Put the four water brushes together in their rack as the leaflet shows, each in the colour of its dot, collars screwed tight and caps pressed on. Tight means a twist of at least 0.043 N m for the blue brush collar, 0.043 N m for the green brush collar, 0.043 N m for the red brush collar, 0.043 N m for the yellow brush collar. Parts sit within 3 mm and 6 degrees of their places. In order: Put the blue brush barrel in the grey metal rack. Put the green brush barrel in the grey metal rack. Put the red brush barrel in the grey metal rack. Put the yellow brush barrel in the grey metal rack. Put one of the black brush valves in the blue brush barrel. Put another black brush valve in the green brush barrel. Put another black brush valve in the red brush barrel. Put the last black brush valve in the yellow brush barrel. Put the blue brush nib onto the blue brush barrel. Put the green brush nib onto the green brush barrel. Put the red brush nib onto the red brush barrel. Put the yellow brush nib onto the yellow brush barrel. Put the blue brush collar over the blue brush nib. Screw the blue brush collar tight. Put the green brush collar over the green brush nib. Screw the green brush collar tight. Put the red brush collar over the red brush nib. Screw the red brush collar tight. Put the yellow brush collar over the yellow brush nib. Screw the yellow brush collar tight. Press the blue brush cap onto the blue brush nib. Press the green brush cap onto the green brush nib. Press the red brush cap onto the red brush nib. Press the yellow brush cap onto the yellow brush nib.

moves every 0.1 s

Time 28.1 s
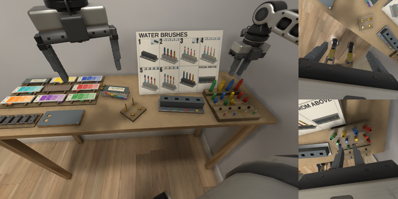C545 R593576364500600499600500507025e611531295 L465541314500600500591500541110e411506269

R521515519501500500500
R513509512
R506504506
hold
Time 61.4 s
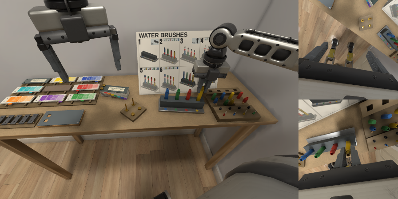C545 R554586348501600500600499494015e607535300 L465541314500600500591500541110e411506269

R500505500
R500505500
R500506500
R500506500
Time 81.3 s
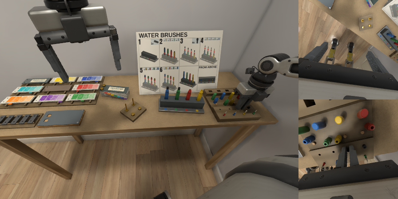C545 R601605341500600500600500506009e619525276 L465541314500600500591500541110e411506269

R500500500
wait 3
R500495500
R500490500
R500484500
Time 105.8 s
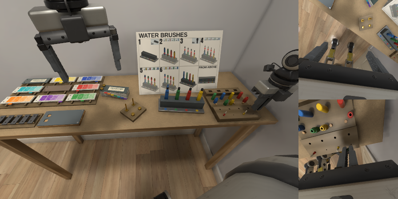C545 R609596334500600500600500505006e621521266 L465542314500600500591500541110e411506270

R463471508
R454474510500502500500
R450478510500502500500
R449482510500502500500
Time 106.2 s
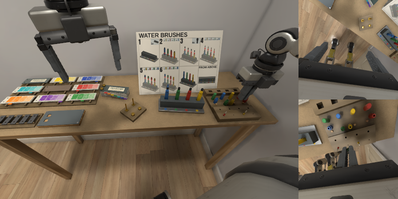C545 R589585338500600501600500502006e621523272 L465542314500600500591500541110e411506270

R449484510500502500500
R448486511499502501500
R447488511499503501500
R447489511500503500500
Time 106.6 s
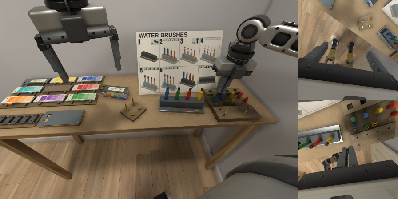C545 R566579343500600500600500498006e615529287 L465542314500600500591500541110e411506269

R447490511
R447492511500502500500e472512541
R447493511
R449495510500502500500
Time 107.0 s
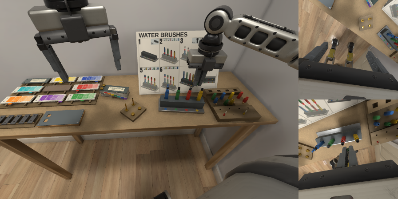C545 R543575347500600500600500496006e603534305 L465541314500600500591500541110e411506269

R454497509500502501500
R466499507
R479500504501501500500
R490501502
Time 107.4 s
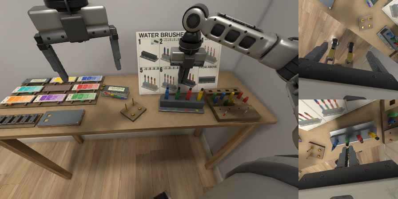C545 R531575350500600500600500493006e592537315 L465541314500600500591500541110e411506269

hold
hold
hold
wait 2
R500502500
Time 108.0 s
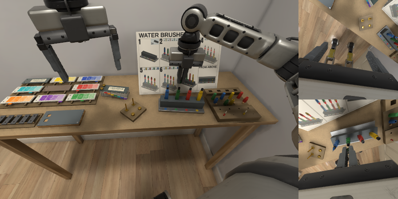C545 R530575350500600500600500493006e591537315 L465541314500600500591500541110e411506269

R500505500
R500506500
R500506500
R500506500
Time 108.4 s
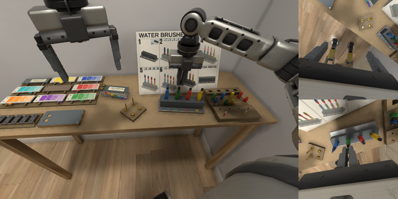C545 R530578350500600500600500493006e591538315 L465541314500600500591500541110e411506269

R500506499
R500506499
R500506500
R500506501
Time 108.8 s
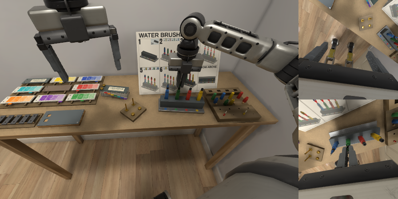C545 R530580350500600500600500493006e592538314 L465541314500600500591500541110e411506270

R500506500
R500504500
hold
R500501500
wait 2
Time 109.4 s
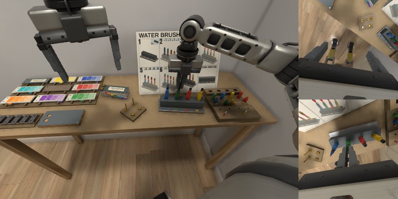C545 R530582350500600500600500493006e592539314 L465541314500600500591500541110e411506270

R500501500500500500516
hold
hold
hold
R500497500
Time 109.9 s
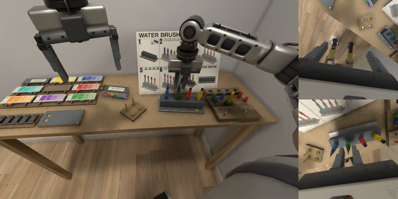C545 R530582350500600500600500493022e592539314 L465541314500600500591500541110e411506269

R500492500
R500485500
R500480500
R504479499
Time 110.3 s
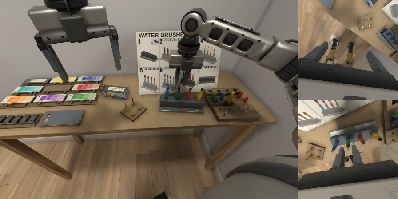C545 R530576350500600501600500493022e591537315 L465541314500600500591500541110e411506269

R511482496499499500500
R522490492500498500500
R533502487500497500500
R540513484500497500500
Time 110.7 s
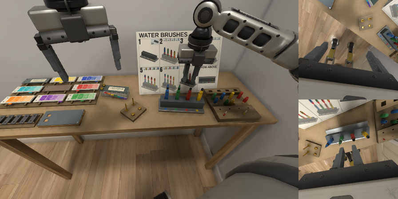C545 R539572346500600500600500496022e598535309 L465541313500600500591500541110e411506269

R543518484500497500500
R543521484499497500500
R542523484499497500500
R541525484500497500500
